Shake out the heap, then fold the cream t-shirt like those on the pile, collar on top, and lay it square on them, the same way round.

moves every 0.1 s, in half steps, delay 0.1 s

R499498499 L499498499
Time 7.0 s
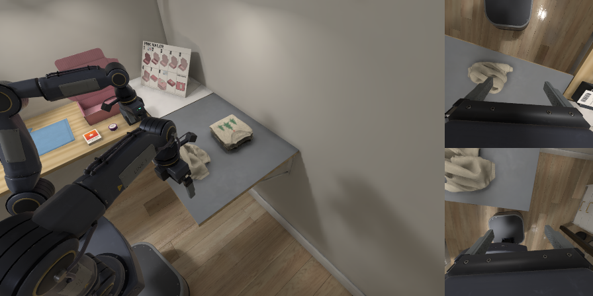C547 R449640341500600500576500435110e423569268 L399638414500600500424500565110e331573377

B502503498
B508511493
B516522486
B524533480
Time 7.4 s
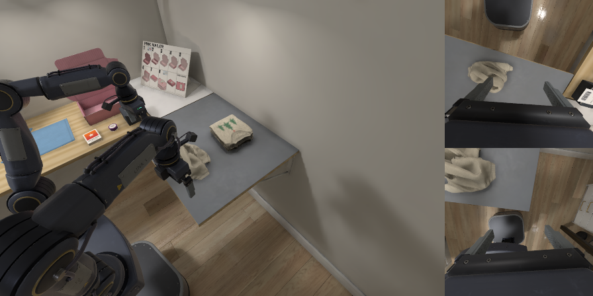C547 R449640342500600500575500434110e422569269 L400638416500600500425500566110e331573379

B530541475
B535547471
B538552467
B539553466
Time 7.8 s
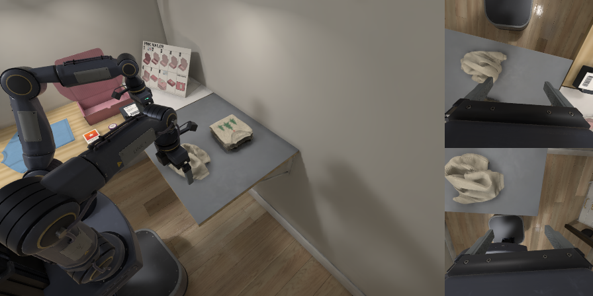C547 R447640356500600500570500429110e416569284 L404638433500600500430500571110e332573399

B537550469
B535546471
B529539475
B523532480
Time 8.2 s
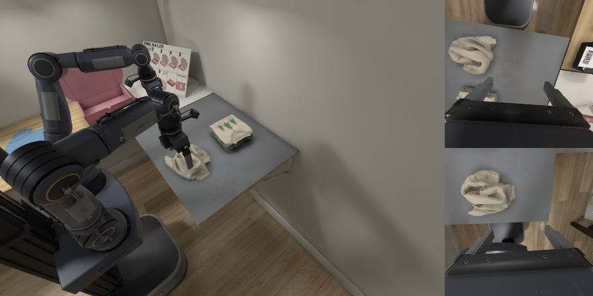C547 R447640372500600500564500423110e409569303 L411638453500600500436500577110e336573425

B515521487
B507509494
hold
hold
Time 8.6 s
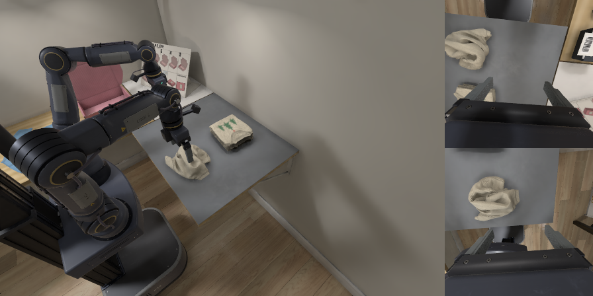C547 R447640378500600500561500421110e406569311 L414638460500600500439500579110e339573437

hold
hold
hold
hold
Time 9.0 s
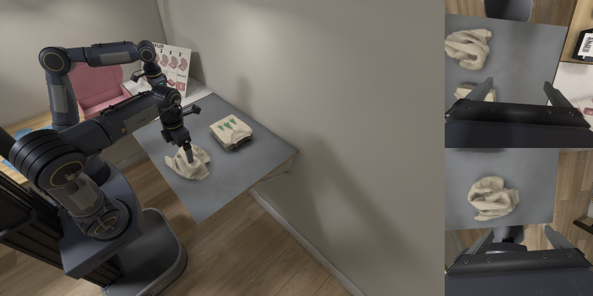C547 R447640377500600500561500421110e406569311 L414638459500600500439500579110e339573437

R503500500 L499498490500506500500
R506500503500500500493 L498500480500514500494
R510502505 L498502469500522500500
R513504505500500500487 L495504463500526500490
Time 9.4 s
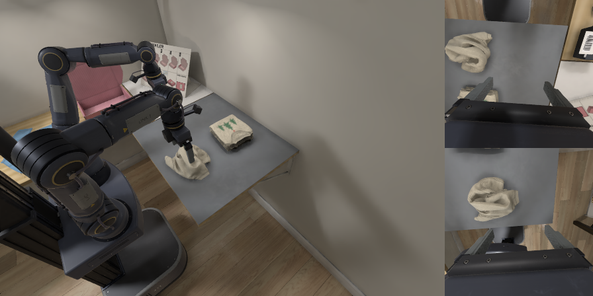C547 R448641378500600500561500421108e407569312 L414638457500600500444500583110e338573437

R514506503 L495506457500530500500
R515510505500500500494 L497508456500534500494
R517512506 L498510455500536500500
R515514507501500499495 L498514458500536500496
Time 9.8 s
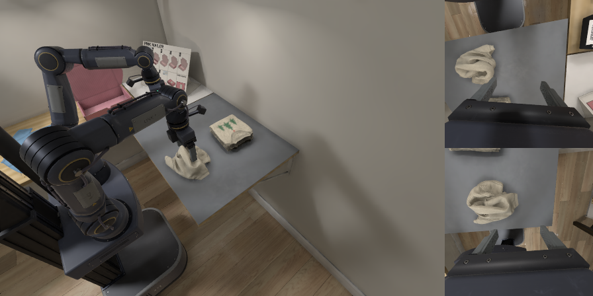C547 R451642379499600500561500421091e409570314 L413640448500600500464500593094e337572436

R515516507 L498516458499536499500
R513518507500500500494 L497518459500534500495
R511520506 L497520459500534500500
R511522506500500500494 L498522458500534500496
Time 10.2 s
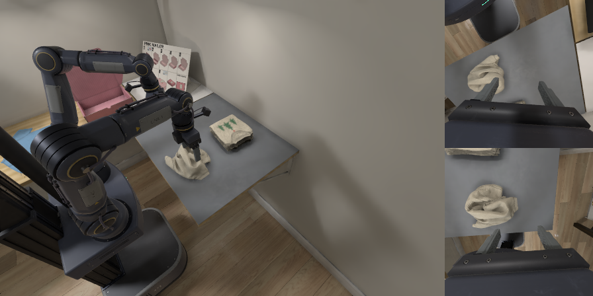C547 R455646381499600500561500421080e412570317 L414643440500600500489500599085e336572435

R513524505 L498524460500534500500
R514526506500500500495 L497526462500534500495
R513528507 L498530463499536499500
R510528507501500499494 L498530463499534499496
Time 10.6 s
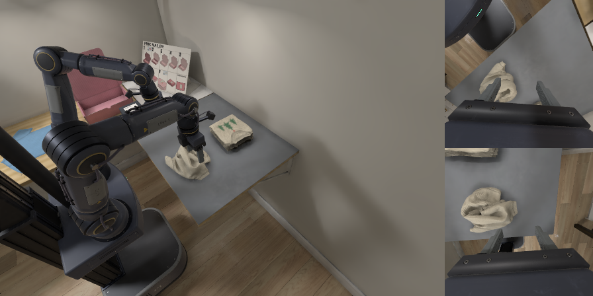C547 R458652382499600500561500421069e415572320 L414649432500600500514500599076e337572434

R508532506 L498534463500534500500
R508534506500500500494 L500534465500534500495
R510534507 L499536467500536500500
R508534509499500499495 L499536470500534500497
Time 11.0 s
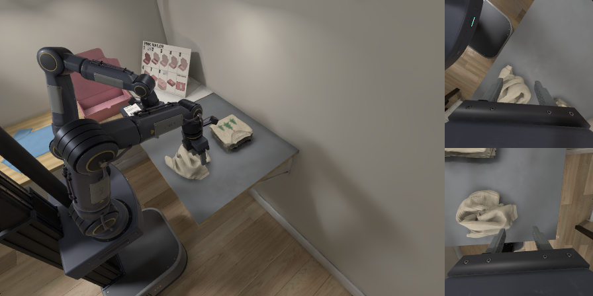C547 R460659384499600500561501421057e418573323 L414656424500600500538500593067e340572435

R507536507 L499540470500534500500
R507540507501500499495 L499544470500536500500
R507548507 L498552469499536499500
R506554506500500500496 L498560469499534499497
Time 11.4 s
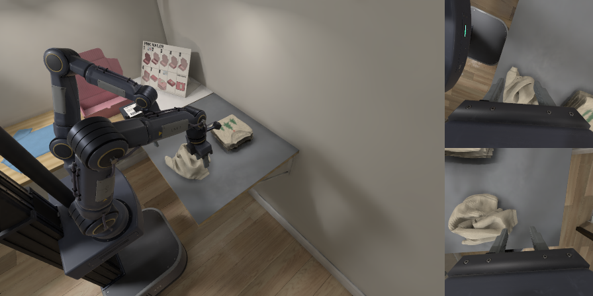C547 R462667385500600500561500421047e421575326 L414665418500600500560500580064e344574435

R504556504 L499564473500530500500
R503552503 L499564476500528500500
R501540501 L500548483500522500500
R500528503 L499530490500514500500
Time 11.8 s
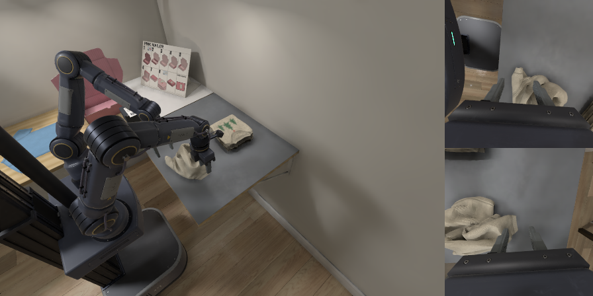C547 R463678386499600500561500421043e426578331 L414679413499600500576501565061e352577436

R500512503 L499514496499506499500
R499504501500500500503 L497504497499502499503
L497498500
hold
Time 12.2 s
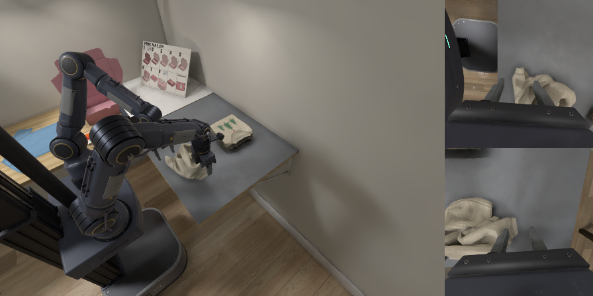C547 R464681387500600500561500421043e428579332 L414681412500600499579501561061e354579436

R499498499501500499497
L499498501500500500496
R497498500500500500500
R499498501500500500506
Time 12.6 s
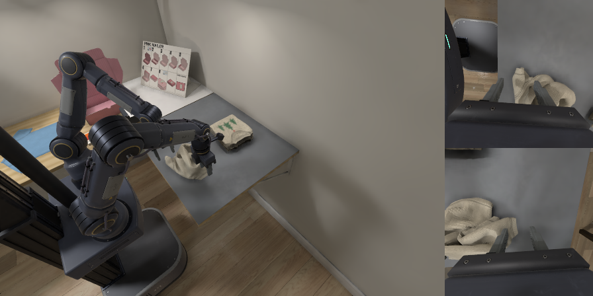C547 R464681386500600500561500421044e427579332 L414681412500600499579501561064e354578436

L497500500501500499506
hold
hold
hold
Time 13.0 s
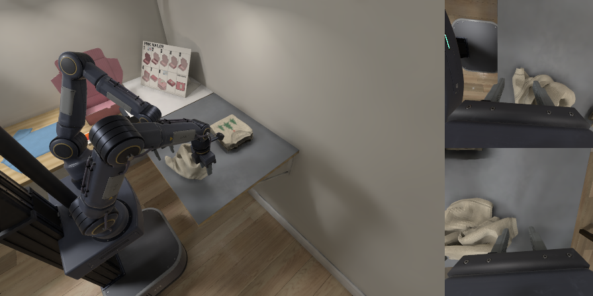C547 R464681387500600500561500421042e427579332 L414681412500600500579500561060e354578436

hold
R496498498
hold
R497496500
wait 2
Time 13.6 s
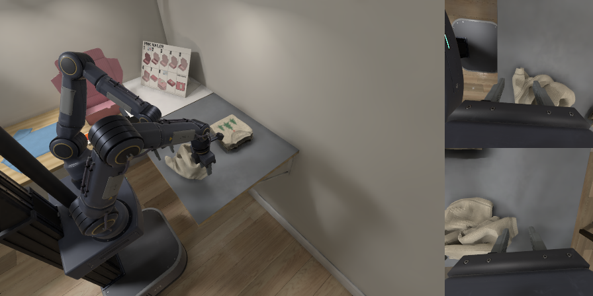C547 R463681387500600500561500421042e427579332 L414681412500600500579500561060e354578436

hold
R496518501 L497516500
R497536503 L497536503
R497546503 L498546504
R498542504 L499540501
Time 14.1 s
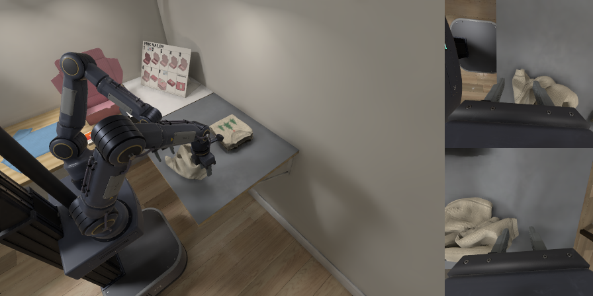C547 R463685387500600500561500421042e429580334 L414685412500600500579500561060e356579436

R497526503 L497524500500500500500
hold
hold
hold
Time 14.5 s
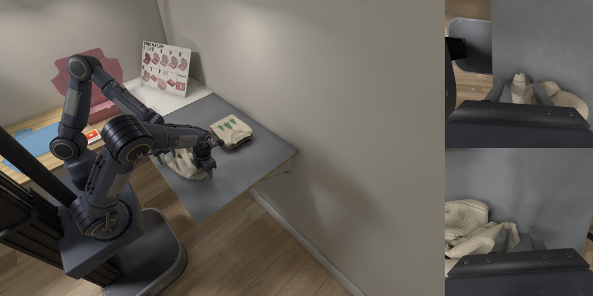C547 R463691388500600500561500421042e431582336 L414691412500600500579500561060e359581436

hold
hold
hold
L497498500
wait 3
R499500499 L499500501
R499504499 L500504500
R499508499 L500508500
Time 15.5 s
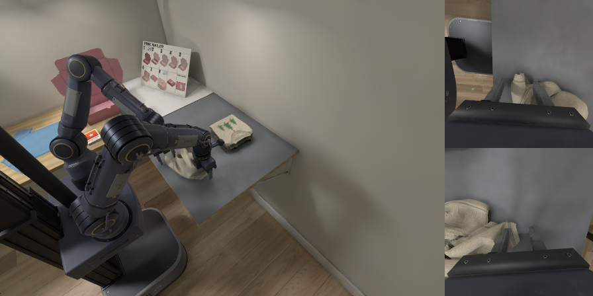C547 R463691388500600500561500421042e431582336 L414691413500600500579500561060e359581436

R497508500 L499510499
R497506500 L497508500
R499506499 L496508501
R497498500 L497498500
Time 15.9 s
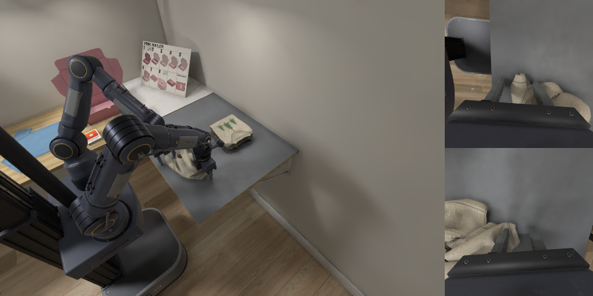C547 R463692388500600500561500421042e432582337 L414692413500600500579500561060e360582436

R497496500 L497498500
R499496501
hold
hold
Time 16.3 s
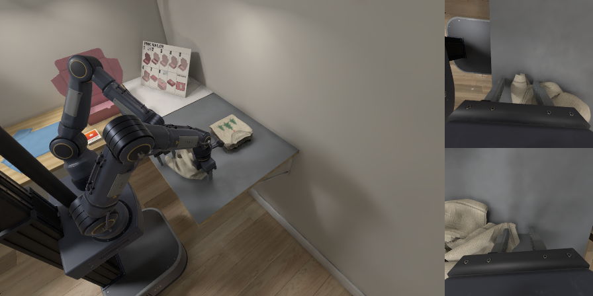C547 R463692388500600500561500421042e431582337 L414692413500600500579500561060e360582436

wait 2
R499500499
R499502499 L497502500
R499504499
R499504499
R499504499 L497504500
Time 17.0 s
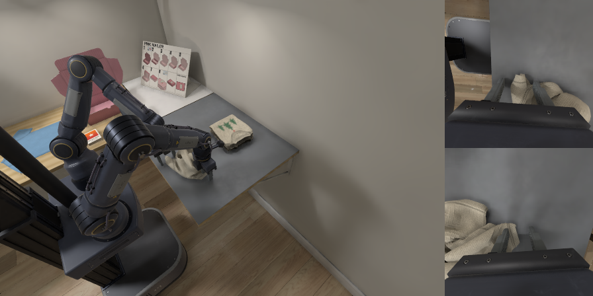C547 R463693388500600500561500421042e432583337 L414692413500600500579500561060e360582436

hold
hold
R499504499
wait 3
R499502499
hold
hold
R499502499497500500495 L497502500500500503492
hold
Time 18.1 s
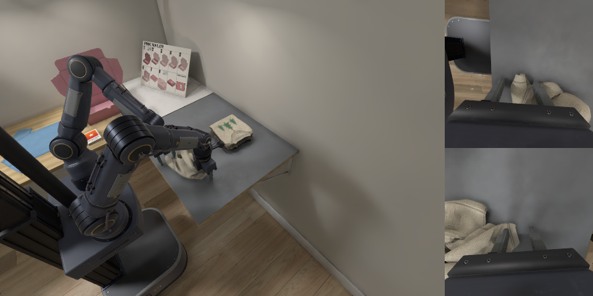C547 R463693388500600501561501421042e432583337 L414692413501600500579499561060e360582436

R499504499
hold
hold
L497504500
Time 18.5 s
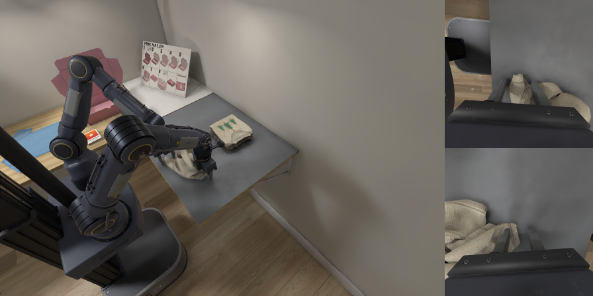C547 R463693388500600500561501421037e432583337 L414692413500600500579500561053e360582436

R499502499499500499494 L497504500500500500493
hold
R497504497500500500495 L494502500499500501490
L496504498499500501490
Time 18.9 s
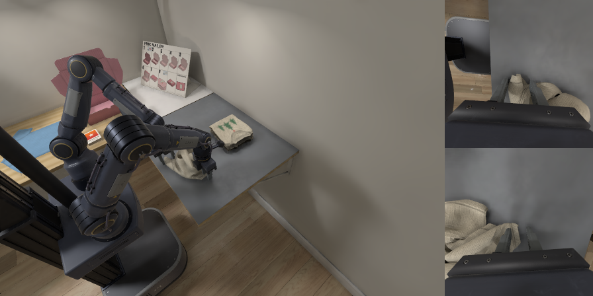C547 R463693388500600500561500421026e432583337 L414692413501600500579499561039e360582436

L497504500
R499502499497500500500
R499504499497500500494 L497504500500500503493
hold
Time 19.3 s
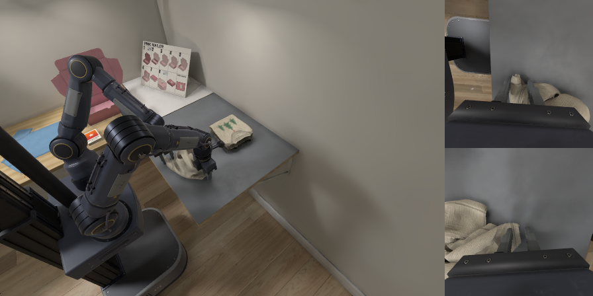C547 R463693388500600501561501421021e432583337 L414692413501600500579500561036e360582436

hold
L496502498500500500504
R499502496 L496504498
hold
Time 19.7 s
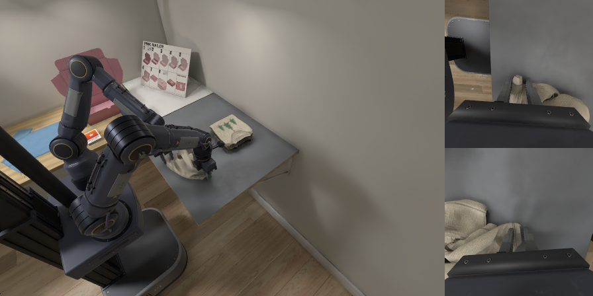C547 R463693388500600501561501421020e432583337 L414692413500600500579500561029e360582436

R497504497499500499495 L497502500500500503492
hold
L497504500500500500500
hold
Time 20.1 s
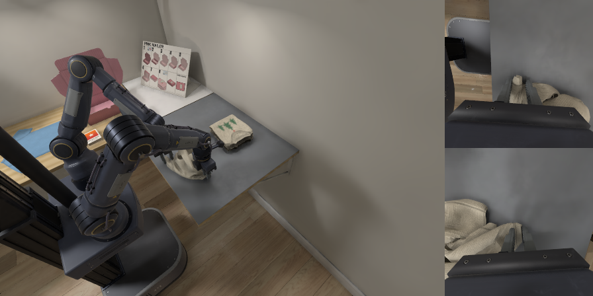C547 R463693388500600501561500421015e432583337 L414692413500600500579500561022e360582436

hold
hold
R500504497499500501494 L496504498500500503492
hold
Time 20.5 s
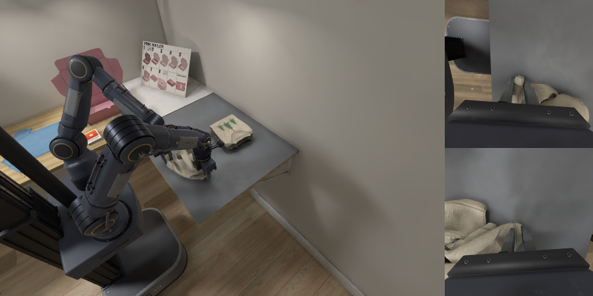C547 R463693388500600501561500421010e432583337 L414692413501600500579500561015e360582436

hold
L497504500500500500500
R497502497499500499497 L497504500500500500494
hold
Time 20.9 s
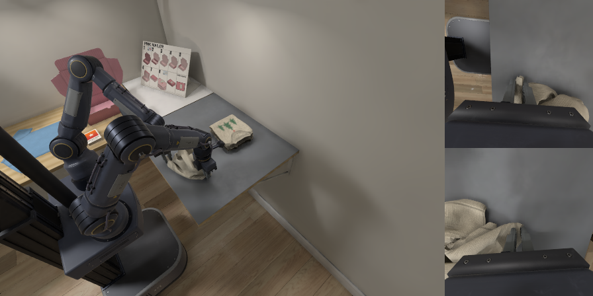C547 R463693388500600501561501421004e432583337 L414692413500600500579500561008e360582436

R499504499
hold
R497504497499500501495
hold
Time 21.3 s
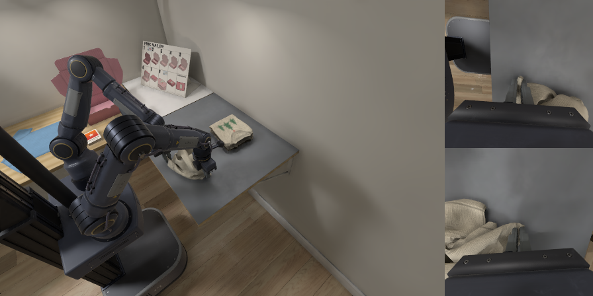C547 R463693388500600501561500421002e432583337 L414692413500600500579500561008e360582436

L496502498
hold
L497504500
hold
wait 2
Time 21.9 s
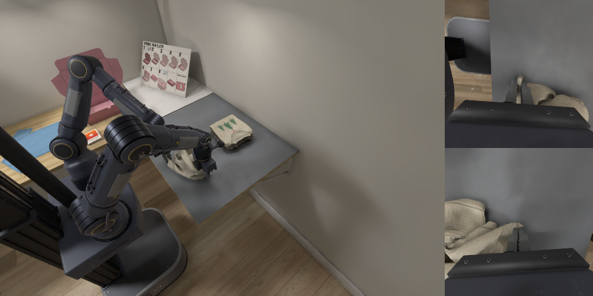C547 R463693388500600501561501421001e432583337 L414692413500600500579500561008e360582436

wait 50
R497490497499504499500 L497490500
R497474497499510499500 L497476500
R494456500500514500500 L499462501500500500495
R493442501500518500500 L500450503
R492440500500522500500 L500446506501500499500
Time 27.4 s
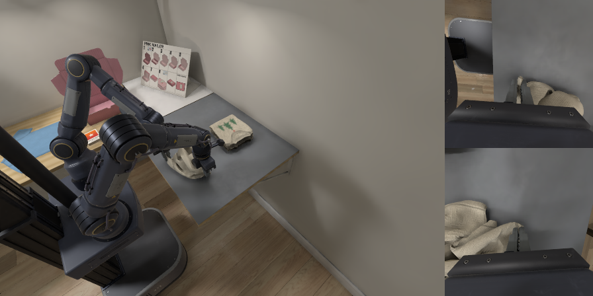C547 R463688387500600500556500417001e429581336 L414688413500600500579500561007e358580436

R492442500501526499500 L500444508
R491444503504530499500 L500446508503500497500
R490446501506534497500 L500448508504500496500
R490446501506536497500 L498450510
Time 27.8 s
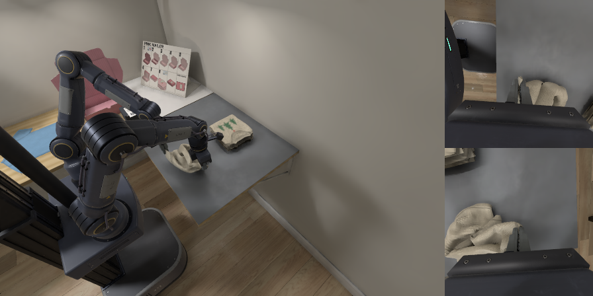C547 R462677388501600501541501409001e424576332 L415677415501600501579499562004e351577436

R487448501504534496500 L497450511503500494500
R489448503504534496500 L497452514503500494500
R487450501506534497500 L494452514504500496500
R484456501504534499500 L495456515504500496500
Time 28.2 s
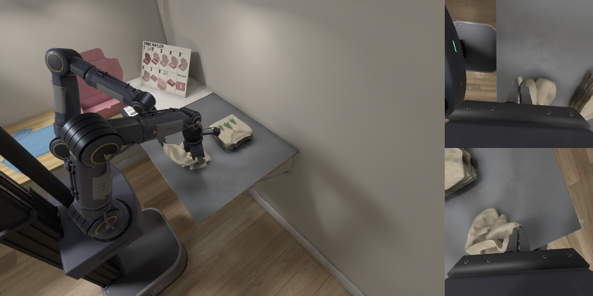C547 R460666388504600504517504402001e417573327 L414667417505600503579494561004e344574435

R482458501504534499500 L495456515504502496500
R480462502504534496500 L495458515504500496500
R480466499504532496500 L494462514503500494500
R480470499506530497500 L494466514503500494500
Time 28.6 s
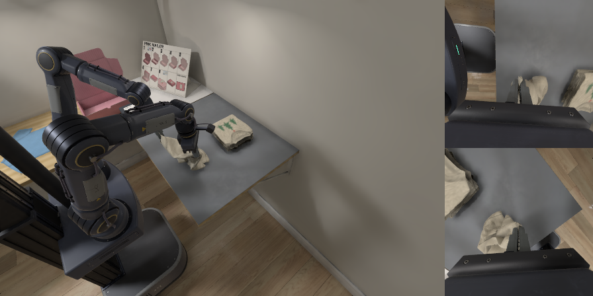C547 R456657388507600507493507401001e412570323 L414658420507600506579491561004e338572435

R482474501504528499500 L497472514
R484482501503522497500 L497480511503500497500
R490488501501514499500 L498488510
hold
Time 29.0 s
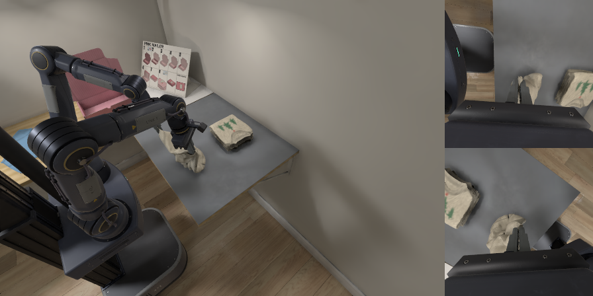C547 R453652389510599508473510404001e409569320 L413652423510599508578487561004e334571435

R497498500500502500500 L499498501
hold
hold
hold
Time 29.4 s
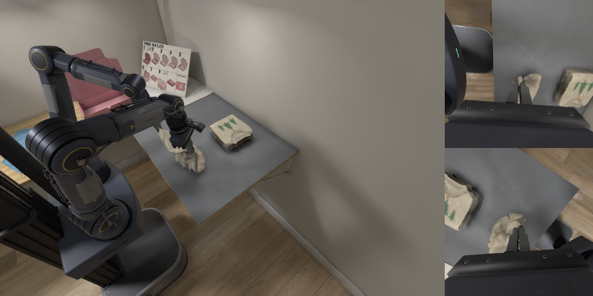C547 R452651389511599508471511405001e408569320 L413651424510599508578487561004e333571435

hold
R497486500504506499500 L500486503503500497500
R496472501506512497500 L500472508504500496500
R493454504510518496500 L500454514506500492500
R493444507511522495500 L501442518507500490500
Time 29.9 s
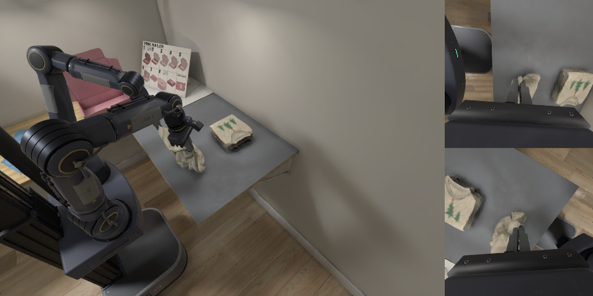C547 R452648389512599510466514407001e407569318 L413648425512599510578484560004e332570434

R493434507513526493500 L501432521507500490500
R494428508513530493500 L501426521509500489500
R495422510514530495500 L502424523509500489500
R495422510514528495500 L504422521509500489500
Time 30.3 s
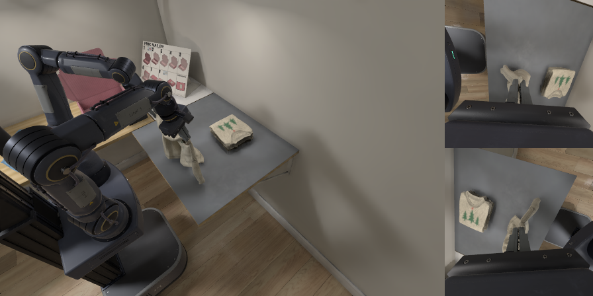C547 R451634391519597516449524417001e403568313 L414634429519597516577475559004e326569433

R494420508516528493500 L502422520509500489500
R493418507514530492500 L500422517510500488500
R493418507514528492500 L501422518510500488500
R497418508517524492500 L502420520512500486500
